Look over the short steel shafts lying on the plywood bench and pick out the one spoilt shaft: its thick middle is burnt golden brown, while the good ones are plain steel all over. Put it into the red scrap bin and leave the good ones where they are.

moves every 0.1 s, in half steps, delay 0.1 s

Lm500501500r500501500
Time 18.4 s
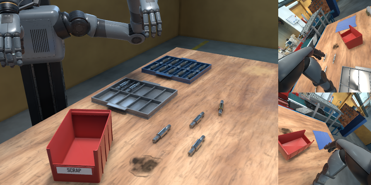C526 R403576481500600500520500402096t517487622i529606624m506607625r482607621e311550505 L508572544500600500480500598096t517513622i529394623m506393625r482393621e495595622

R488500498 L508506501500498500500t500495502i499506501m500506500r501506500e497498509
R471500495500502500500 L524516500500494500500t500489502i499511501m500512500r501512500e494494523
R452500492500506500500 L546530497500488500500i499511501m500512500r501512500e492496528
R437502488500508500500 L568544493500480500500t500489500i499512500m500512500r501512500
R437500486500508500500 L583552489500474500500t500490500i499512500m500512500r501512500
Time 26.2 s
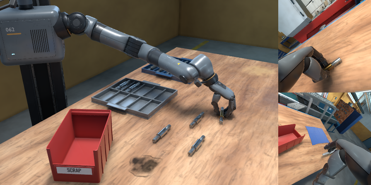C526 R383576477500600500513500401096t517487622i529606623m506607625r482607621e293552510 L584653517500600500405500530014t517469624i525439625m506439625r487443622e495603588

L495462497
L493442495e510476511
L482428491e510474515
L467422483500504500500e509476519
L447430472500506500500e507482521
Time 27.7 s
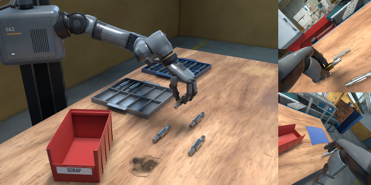C526 R383576477500600500513500401096t517487622i529606623m506607625r482607621e293552510 L536623493501600500413500550014t517469624i525439625m506439625r487443621e497600592

L405478451500516500500
L407480448500516500500
L405480449500516502500
L403480449500514502500t505471488r500506497
L400480447500514500500
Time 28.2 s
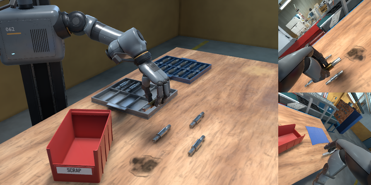C526 R383576477500600500513500401096t517487622i529606623m506607625r482607621e293552510 L510618479500600501421500561014t517469624i525439625m506439625r487443621e494601581

L398486448500514500500
L398492448498514502500r500504498e476502441
L399496450498514502500e472500442
L401494451500512500500t503471488r500502499e466502441
L401494453500510500500e462500439
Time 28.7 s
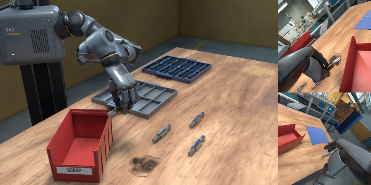C526 R383576477500600500513500401096t517487622i529606623m506607625r482607621e293552510 L483615465500600500430500571014t518469624i525439625m506439624r487445620e488602565

L402498455498510500500e460502444
L413500461498508500500e462502452
L426502469e465498457
L443500475500502500500
L463500482
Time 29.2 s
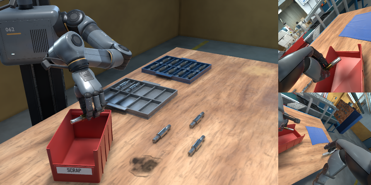C526 R383576477500600500513500401096t517487622i529606623m506607625r482607621e293552510 L458615454500600500435500576013t518469623i525439625m506439625r487445620e477602550

L478500489
hold
hold
hold
hold
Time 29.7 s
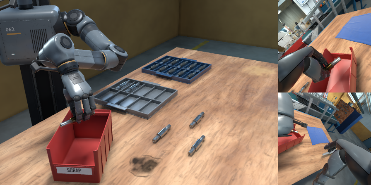C526 R383576477500600500513500401096t517487622i529606623m506607625r482607621e293552510 L453616451500600501435500576013t518469623i525439625m506439625r487445620e474602547

L501516504
L503538506
L505564505
L505580503
L502586502
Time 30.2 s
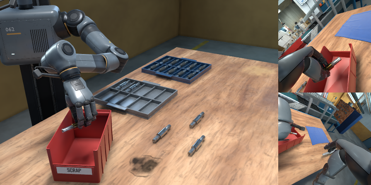C526 R383576477500600500513500401096t517487622i529606623m506607625r482607621e293552510 L453624452500600501435500576013t518469623i525439625m506439625r487445620e474605549

L498580500
L498570500e501520516
L500560502
L502546502
L500538500
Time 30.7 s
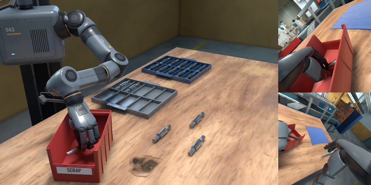C526 R383576477500600500513500401096t517487622i529606623m506607625r482607621e293552510 L454644452500600501435500576013t517469623i525439625m506439625r487445620e474612554

L500526498
L498518498t503471488i498519492m500508496r500501500
L500508500
hold
hold
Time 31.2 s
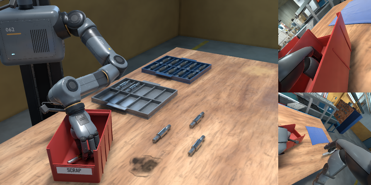C526 R383576477500600500513500401096t517487622i529606623m506607625r482607621e293552510 L454652452500600501435500576013t517469623i525439625m506439624r487444621e473615555

Lr500503499
L500500500t502478492i499514495m500506497r500502499
Lt501492498i500505499m500502499r500501500
L500500500t500501500i500499500m500499500r500499500
Lt500501500i500499500m500499500r500498500
Lt500501500i500498500m500498500r500497500
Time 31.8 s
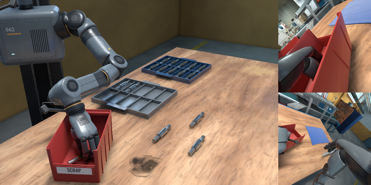C526 R383576477500600500513500401096t517487622i529606623m506607625r482607621e293552510 L454652452500600500435500576016t517470624i525438625m506438624r487444621e473615555

L500498500t500502500i500498500m500497500r500497500
L500494500t500505500i501494500m500494500r499493500
L500480500t500510499i501490499m500490500r499489500
L500462500t500508500m500491500
L498436502r499490500
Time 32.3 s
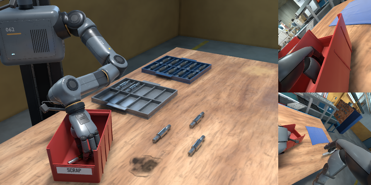C526 R383576477500600500513500401096t517487622i529606623m506607625r482607621e293552510 L454650452500600500435500576027t517476624i525432625m506432625r486436621e473614554

L496414503r499493500
L498404500e509462480
L500398498
L502398500
L499400508
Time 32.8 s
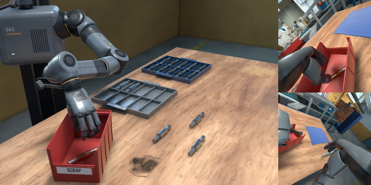C526 R383576477500600500513500401096t517487622i529606623m506607625r482607621e293552510 L454627452500600500435500576038t517481624i526426624m506426625r485426621e475606550

L496412527
L493430546
L493456546
L495478533
L498492514
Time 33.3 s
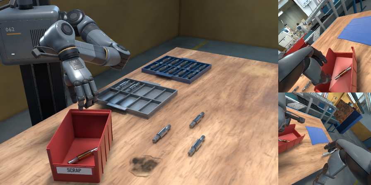C526 R383576477500600500513500401096t517487622i529606623m506607625r482607621e293552510 L452607459500600500436500576038t517481624i526426624m506426625r485425621e477601549

hold
hold
L498500500
hold
hold
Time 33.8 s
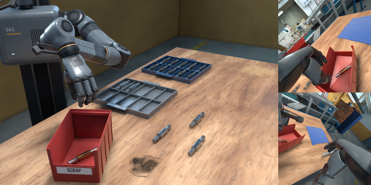C526 R383576477500600500513500401096t517487622i529606623m506607625r482607621e293552510 L452606461500600500435500576038t517481624i526426624m506426625r485425621e477601549

hold
hold
hold
hold
hold
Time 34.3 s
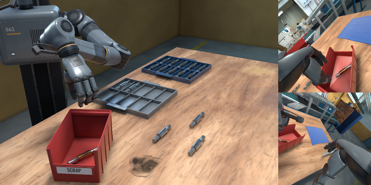C526 R383576477500600500513500401096t517487622i529606623m506607625r482607621e293552510 L452606461500600500435500576038t517481624i526426624m506426625r485425621e477601549

hold
hold
hold
hold
hold
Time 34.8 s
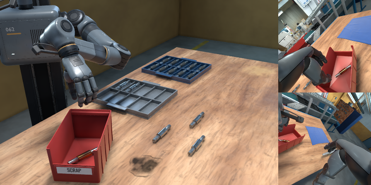C526 R383576477500600500513500401096t517487622i529606623m506607625r482607621e293552510 L452606461500600500435500576038t517481624i526426624m506426625r485425621e477601549

done
